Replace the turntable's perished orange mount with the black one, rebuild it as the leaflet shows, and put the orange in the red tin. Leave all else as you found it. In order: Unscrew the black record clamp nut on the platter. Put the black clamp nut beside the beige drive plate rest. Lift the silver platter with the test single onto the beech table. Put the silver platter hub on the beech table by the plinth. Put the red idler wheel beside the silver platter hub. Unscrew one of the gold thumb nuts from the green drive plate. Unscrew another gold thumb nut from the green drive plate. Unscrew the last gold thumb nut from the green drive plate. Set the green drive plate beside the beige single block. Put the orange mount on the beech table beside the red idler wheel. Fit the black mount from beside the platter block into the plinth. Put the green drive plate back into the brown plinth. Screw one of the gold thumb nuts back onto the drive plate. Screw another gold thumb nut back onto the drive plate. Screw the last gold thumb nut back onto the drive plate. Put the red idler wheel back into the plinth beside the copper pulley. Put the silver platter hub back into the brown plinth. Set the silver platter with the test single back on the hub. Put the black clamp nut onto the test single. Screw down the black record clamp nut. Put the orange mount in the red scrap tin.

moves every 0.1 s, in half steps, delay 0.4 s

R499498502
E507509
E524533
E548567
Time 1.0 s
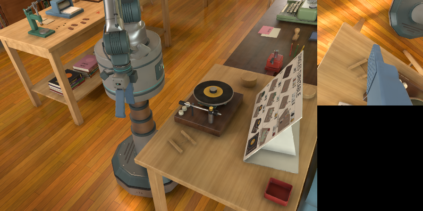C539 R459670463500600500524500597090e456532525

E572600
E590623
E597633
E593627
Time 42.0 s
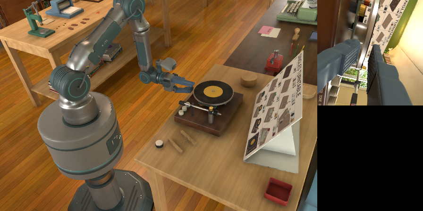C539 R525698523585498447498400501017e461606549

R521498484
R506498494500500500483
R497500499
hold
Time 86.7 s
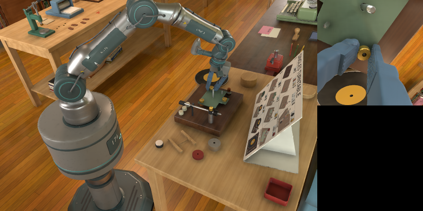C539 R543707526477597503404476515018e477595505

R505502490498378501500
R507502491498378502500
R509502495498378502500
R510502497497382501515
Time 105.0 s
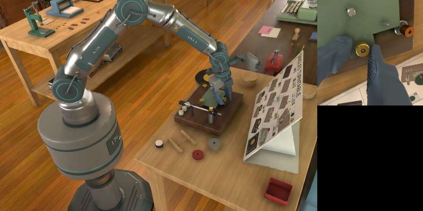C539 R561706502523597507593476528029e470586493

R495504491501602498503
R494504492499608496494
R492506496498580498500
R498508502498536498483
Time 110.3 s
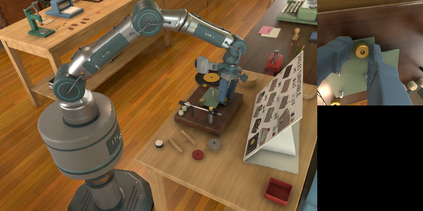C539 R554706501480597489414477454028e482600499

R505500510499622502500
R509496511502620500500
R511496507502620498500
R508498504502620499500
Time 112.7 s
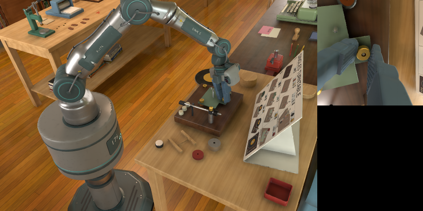C539 R559707500514597480555476420019e473589500

hold
hold
hold
R501500502498452501500
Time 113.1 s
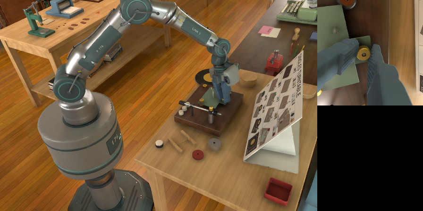C539 R559707500514597480554476420019e473589500

R503500508498404501500
R502500508500392500500
R500500508500398498500
R498500508500402498500
R497500507498404499500
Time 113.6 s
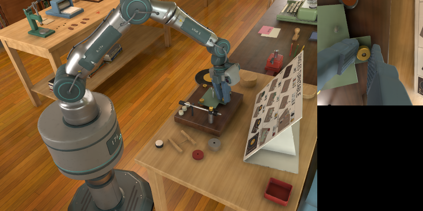C539 R559707500517597484571476434019e471587499

R495500508498404499500
R493500507499404499500
R491500507500404500500
R489500506500398500500
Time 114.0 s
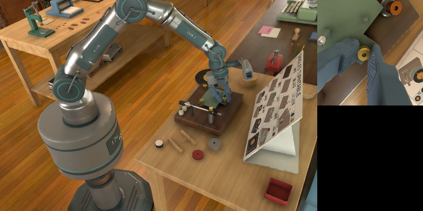C539 R560707502524597501597476499018e470585494

R487500506500388500500
R484500504500380498500
R484502503502378498500
R484502499502378501500
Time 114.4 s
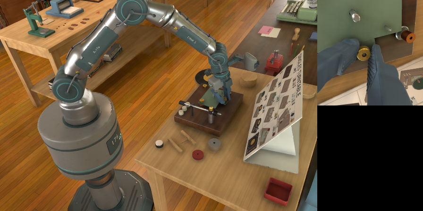C539 R560707504519597514580476555018e471586492

R483502497502378501500
R484502494500378500500
R485502493500378500500
R487502490501376502500
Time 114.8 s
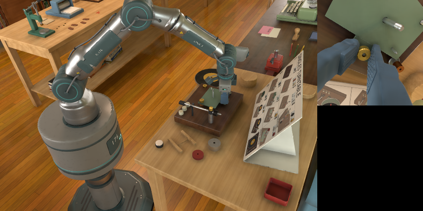C539 R557707505501597524501476597018e477593489

R490502487500376502500
R493502487500378502500
R496502486499378502500
R498502487500378500500
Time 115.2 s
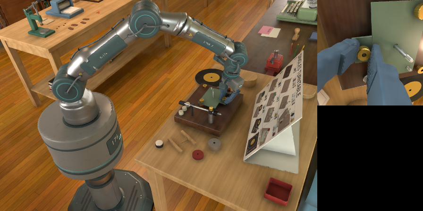C539 R555707505484597517432477570018e481599491

R501502487500378500500
R502502489498376501500
R505502490499376503500
R507502493498378502500
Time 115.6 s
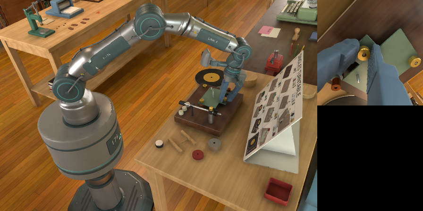C539 R554707502477597498403476491018e484603496

R506502495498378502500
R506502495498396501515
R502500497497442501505
R494500495499498502510
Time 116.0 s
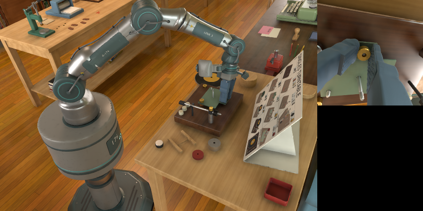C539 R556707500488597480447477419018e480599500

R487498496500560500500
R484504500499602502500
R486500503499618502500
R486500503500620500500
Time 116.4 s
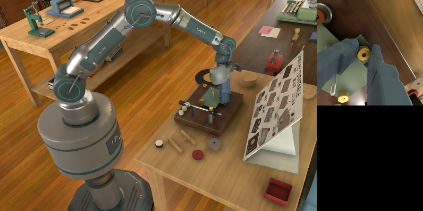C539 R558706499503597476510476403027e476593501

R487500505500620500500
R491500507498622500500
R493500511499622503500
R496502509501620502500
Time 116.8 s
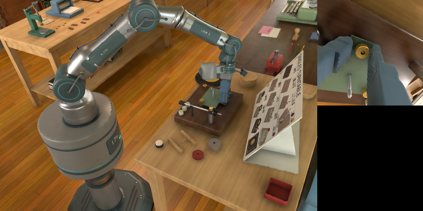C539 R555706500488597479452476415028e480598500

R497502508501620501500
R500502507500622500500
R502500507500622500500
R507496509502620500500
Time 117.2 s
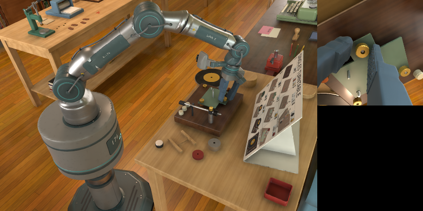C539 R553706503477597496404476484028e483602497

R511494509502620500500
R508498506502620499500
R506502503502620499500
R509502497501620499500
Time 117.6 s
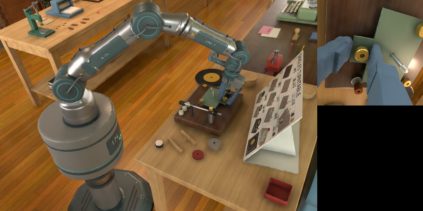C539 R554707505482597515428476565028e481599491

R508502496502620501500
R507502494502618501503
R503502494500610500503
R502504492500598498495
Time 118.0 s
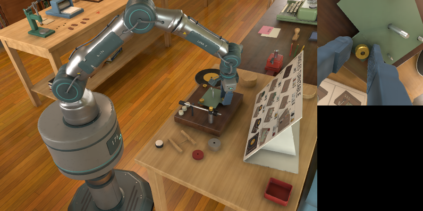C539 R558706506502597523504477597028e476592489

R497506497499562498500
R495506503499524498484
R495502499500504500500
R494502499500496500500
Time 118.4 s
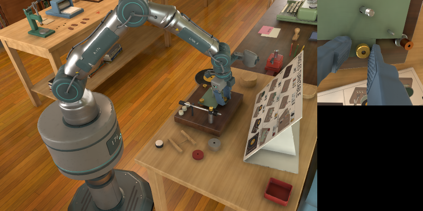C539 R560706503520597513581476553031e471586492

R492502503500464500500
R489502505498426501492
R488502506498402501500
R485502505500388500500
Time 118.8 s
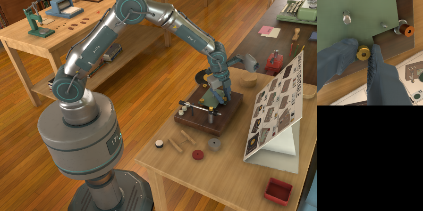C539 R560707504523597509590475536020e470585493

R484502504500380500500
R482502500500378500500
R482502498502378501500
R481502496502378501504
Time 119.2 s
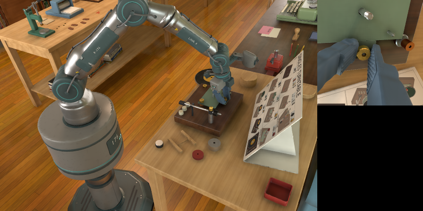C539 R559707505515597519558476578019e473588490

R484502493501378501500
R485502491500378500500
R487502488500378500500
R490502487500378502500
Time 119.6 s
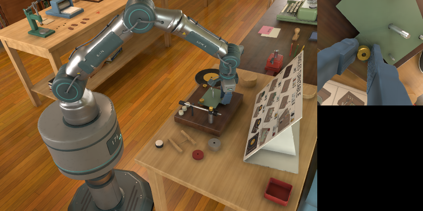C539 R557707506497597523487476596019e477593489

R493502485500378502500
R496502486499376502500
R498502487499376502500
R501502487499378501500
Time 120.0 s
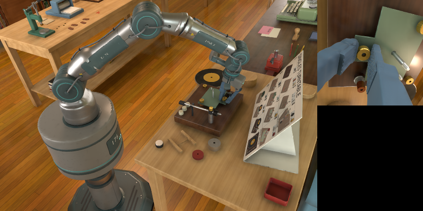C539 R554707504479597510412477541019e483602493

R504502488498378501500
R505502490498378501500
R507502493498378500500
R508500497498378500500
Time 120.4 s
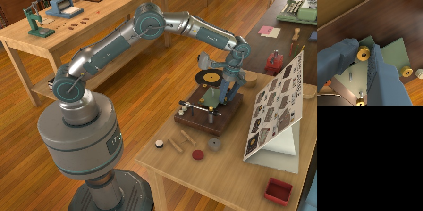C539 R554707501478597493409477467019e483602497

R507498498498400499500
R501492498497446498500
R498490499498482499504
hold
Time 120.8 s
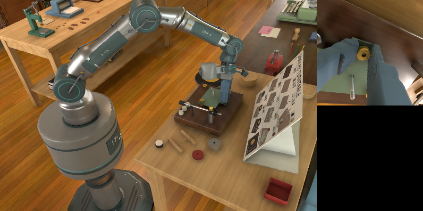C539 R556707500492597478468477408019e479597501

hold
hold
hold
hold
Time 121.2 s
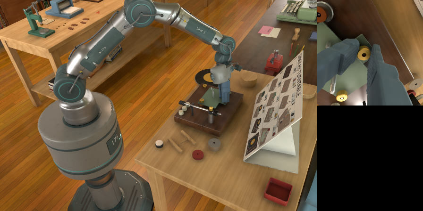C539 R557706499503597476512476404018e476592501

hold
R496488499
R496478499500504500500
R492464503500520500500
R488454510500542500500
R479458519500572500500
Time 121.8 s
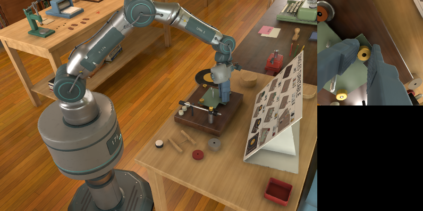C539 R557705499503597476512476404018e475592501

R473468525500596500500
R471474528502610501500
R469474531502614501500
R468482530502614502500
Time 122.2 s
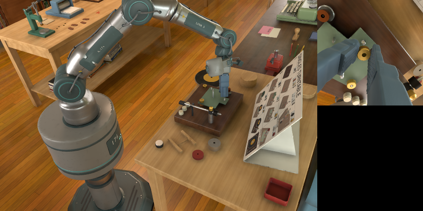C539 R555697502496597476482476405018e474591502

R470490532502614502500
R472498534504616501500
R472504534504616500500
R472510534503616500500
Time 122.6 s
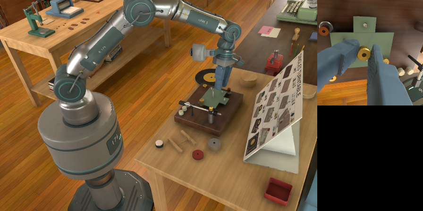C539 R550693508482597484423476441018e475592502

R474512533503616499500
R475516534503616499500
R478520531502616498500
R479526532502616498500
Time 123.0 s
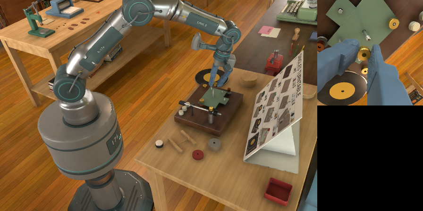C539 R544694515476597504405476519018e474591500

R478528530499614498500
R479528528499608498500
R482526524500600497500
R484524518500580497500
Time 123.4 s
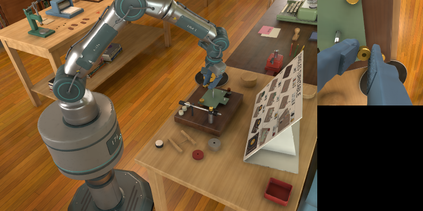C539 R539699523490597522463476589018e467583498

R488522512501558498500
R492528506500534500500
R496534501500514500500
R496524499
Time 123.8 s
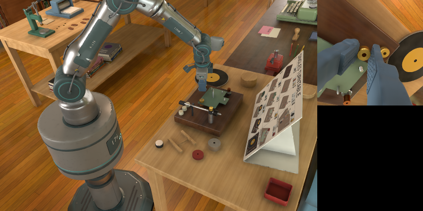C539 R535705529508597523531476592018e461578501

R496508497500500500515
R498500500500500500505
R498498500
hold
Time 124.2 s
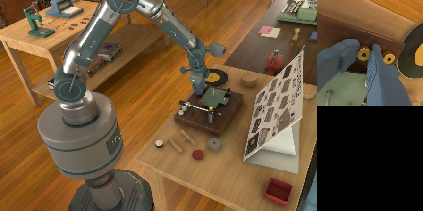C539 R535712530511597522545476586018e463580502

hold
hold
hold
hold
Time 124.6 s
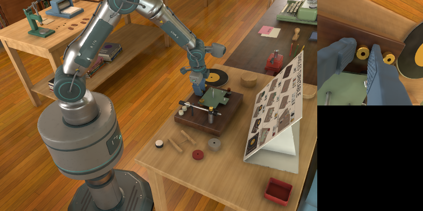C539 R535711530511597521546476586022e463580502

R498498500500498500505
R498494500
R498486500
R497478495500502500500
R498462488500518498500
R497456477500538498503
R497464464500564500500
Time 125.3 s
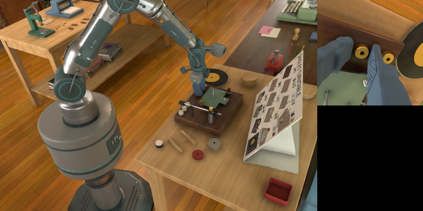C539 R535710530511597521545476586027e463579502

R500478454500586500500
R499486450500594500500
R499486450500594500500
R499486449498592501500
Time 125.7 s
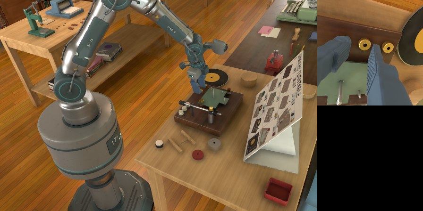C539 R535703526517597517567476570030e457574500

R498486450497592500500
R497486449497592500500
R495486448497594501500
R495486449497588501500
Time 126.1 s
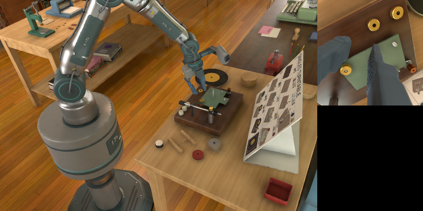C539 R535701515524597504596476511030e453571499

R497488458498574499500
R495502469498554500500
R495524482498530500500
R497530492498512500500
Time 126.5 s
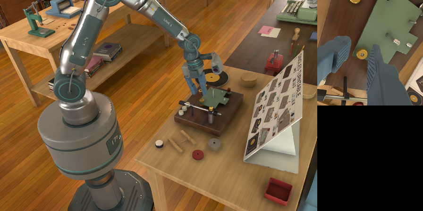C539 R534698506521597490586476454030e452571499

R498516498
hold
hold
hold
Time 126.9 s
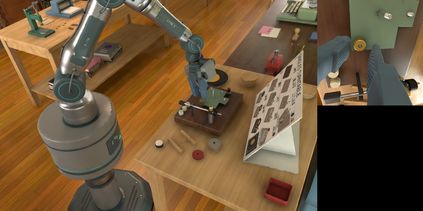C539 R534702500517597482565476428030e456573499

R500506498
R500514498
R499520496
R497518496500500500496
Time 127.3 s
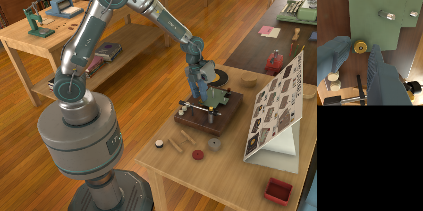C539 R534702501517597482565475428030e456573499

R498512498
R498506500500500500493
R498502498500500500504
R499502496500502498490
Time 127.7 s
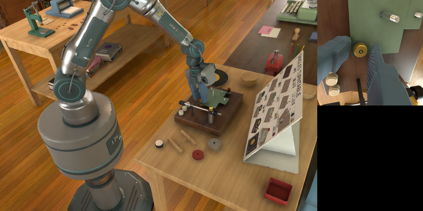C539 R534706500516597482565476428030e458575500

R500502498500502498488
R498502498
hold
hold
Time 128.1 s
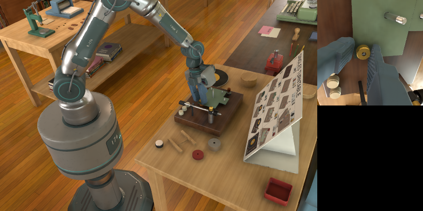C539 R534707501516597483566477429025e459576500

R500504498498500500492
hold
hold
R502504502500458500500
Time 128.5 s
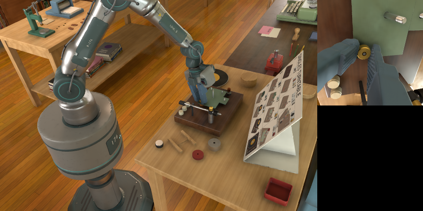C539 R533707501516597483565476428018e458575500

R503504505500416500500
R503504508502406498500
R499504508500414498500
R498504508498420499504
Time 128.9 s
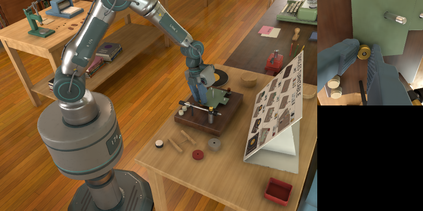C539 R534707501516597482567476430018e459576500

R497504507498422499500
R496504507500422500500
R495504506500422500500
R494504508500418500500
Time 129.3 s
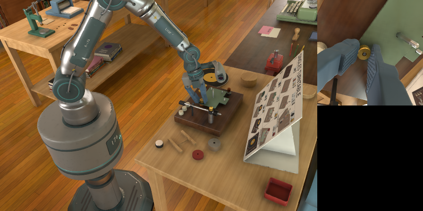C539 R535707503524597497596476486018e456573497

R493504507499412498500
R490504507499408498500
R489504507500398500500
R487504505500386500500
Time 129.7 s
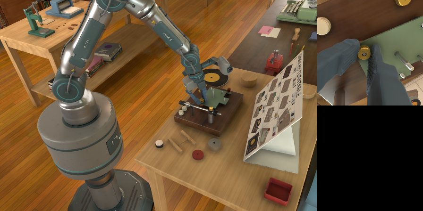C539 R534707505521597512585476547018e457574492

R483504504500380500500
R483504501500380500500
R483504497502380501500
R483504495501378501500
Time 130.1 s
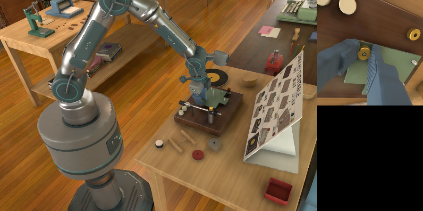C539 R533707506507597523529476593018e461576490

R486506493501378502500
R486506490501380502500
R488506487500380502500
R491506487500378502500
